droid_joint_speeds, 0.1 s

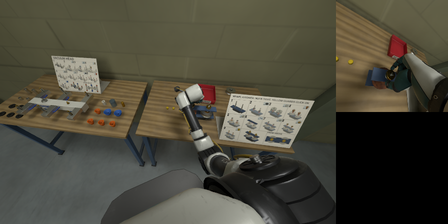R joints 18 14 97 -14 -89 44, 499 -386 126, 2 -1 -100, 66 -75 2, 22, tips 15 21 124, 15 73 126, 7 43 74, -10 40 66, -22 39 60. Torso joints 443. Base. Head -22 50. Camera 63 -33 692, 59 -24 -77, -37 -93 0

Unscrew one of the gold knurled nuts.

[0.00, 0.00, 0.00, 0.00, 0.00, 0.00, 0.85, 0.000, 0.000, 0.000, 0.000, 0.000, 0.000, 0.000, 0.000, 0.000, 0.000, 0.000, 0.000, 0.000, 0.000, 0.000, 0.000, 0.000, 0.000, 0.00, 0.00, 0.00]
